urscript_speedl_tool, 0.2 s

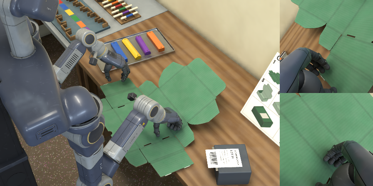R 53 1235 1044, -4 100 -4, 72 5 69, 50, tips 15 14 124, 21 79 125, 4 79 125, -12 80 122, -27 82 109. L -138 1214 1312, -5 100 0, -100 -5 -5, 40, tips 15 -19 125, 21 -75 126, 4 -74 125, -12 -75 122, -28 -77 109. Base. Camera 1259, -2 70 71, 100 3 0

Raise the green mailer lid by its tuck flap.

speedl(in_tool([-0.004, 0.006, 0.000, 0.02, -0.01, -0.03]), a=5) # right
rq_move(122) # right
set_thumb([0.000, 0.000, 0.000]) # right
set_index([0.000, 0.000, 0.000]) # right
set_middle([0.000, 0.000, 0.000]) # right
set_ring([0.000, 0.000, 0.000]) # right
set_little([0.000, 0.000, 0.000]) # right
speedl(in_tool([0.000, 0.000, 0.000, 0.00, 0.00, 0.00]), a=5) # left
rq_move(148) # left
set_thumb([0.000, 0.000, 0.000]) # left
set_index([0.000, 0.000, 0.000]) # left
set_middle([0.000, 0.000, 0.000]) # left
set_ring([0.000, 0.000, 0.000]) # left
set_little([0.000, 0.000, 0.000]) # left
set_base([0.000, 0.000, 0.00])
